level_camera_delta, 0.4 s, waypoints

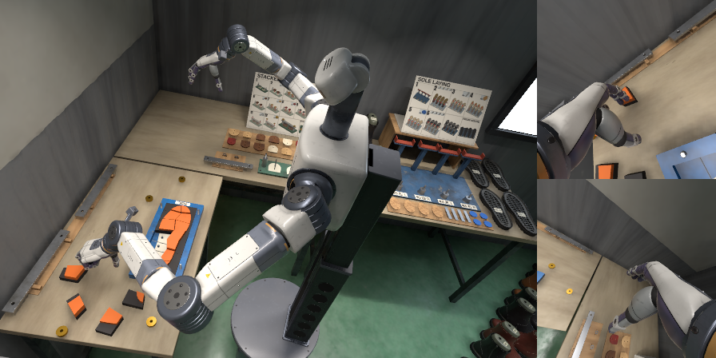R -138 634 1160, 0 100 0, -97 0 24, 96, tips 15 -12 123, 21 106 124, 4 106 125, -13 107 122, -28 104 102. L -373 982 577, 0 100 0, 100 0 -6, 72, tips 15 -3 125, 24 -90 126, 6 -90 125, -10 -41 66, -21 -39 59. Camera 1066, 11 68 73, 99 -16 0

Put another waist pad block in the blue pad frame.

R500500500500500500500 L413511490500498501499t500499500i500500500m500500500r500500500l500500500
